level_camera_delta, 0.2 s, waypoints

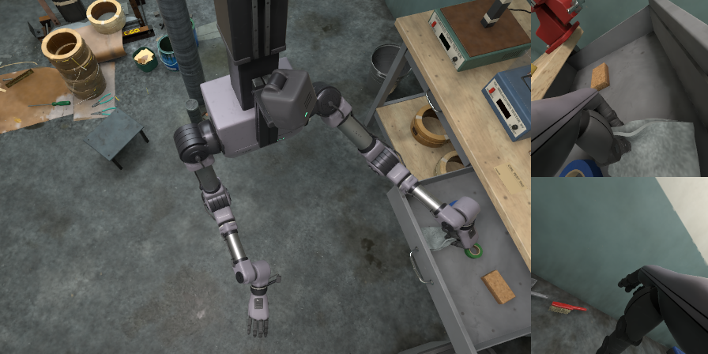R -16 1551 13, -8 91 -40, 9 -40 -91, 96, tips 15 -12 123, 26 105 124, 5 106 125, -16 106 122, -40 102 103. L 726 1400 296, -10 99 10, -66 -14 74, 2, tips 15 -27 123, 20 -43 123, 5 -44 124, -11 -47 122, -28 -48 110. Base. Camera 2186, 0 93 38, 100 0 0

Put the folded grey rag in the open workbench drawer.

R500501500501500500500 L511508481500500499498t505460481i498520488m500510494r500500500l500500500 B500500500
